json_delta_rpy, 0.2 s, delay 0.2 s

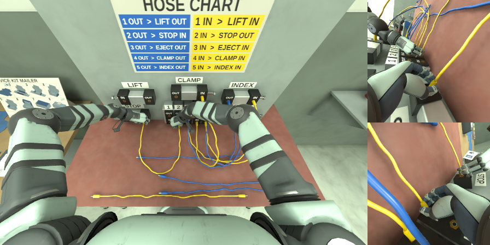R 591 32 864, 35 -23 -91, 0 97 -24, 8, tips 12 29 105, 20 49 105, 5 50 105, -8 34 55. L 589 241 898, 36 0 -93, 0 100 0, 12, tips 13 -25 104, 20 -49 106, 6 -51 106, -8 -34 55. Base. Head 0 54. Camera 129 2 1545, 58 0 -81, 0 -100 0

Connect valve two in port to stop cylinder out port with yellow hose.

{"right": {"position": {"x": 0.5, "y": 0.8, "z": 1.3}, "rotation": {"roll": 0.0, "pitch": -0.2, "yaw": 0.3}, "grip": 0.00, "index": {"index_x": -0.4, "index_y": -0.7, "index_z": -0.9}, "middle": {"middle_x": -0.4, "middle_y": 0.0, "middle_z": -1.0}, "ring": {"ring_x": 0.0, "ring_y": 0.1, "ring_z": -1.6}}, "left": {"position": {"x": 0.7, "y": 0.0, "z": 0.6}, "grip": 0.00, "thumb": {"thumb_x": 0.9, "thumb_y": -5.9, "thumb_z": -3.3}, "index": {"index_x": -0.9, "index_y": 3.7, "index_z": -2.2}, "middle": {"middle_x": -0.1, "middle_y": 3.8, "middle_z": -2.2}, "ring": {"ring_x": 0.0, "ring_y": 0.0, "ring_z": -1.0}}}
